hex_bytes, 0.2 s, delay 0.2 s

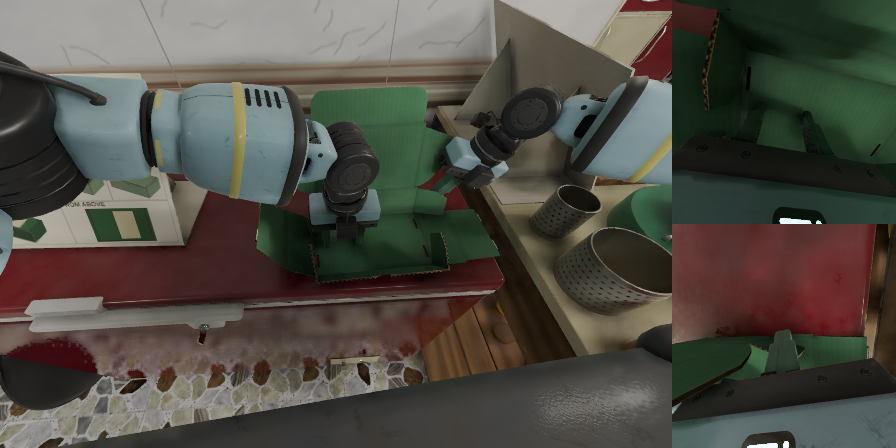R 213 383 383, -39 92 10, 92 37 12, 0. L 13 416 284, 0 100 6, 100 0 9, 49. Base. Head -8 52. Camera 431, 0 79 62, 100 0 0

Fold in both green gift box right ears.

7937A97D97FC8087FFFFF8008008008008008008DA800800800800800
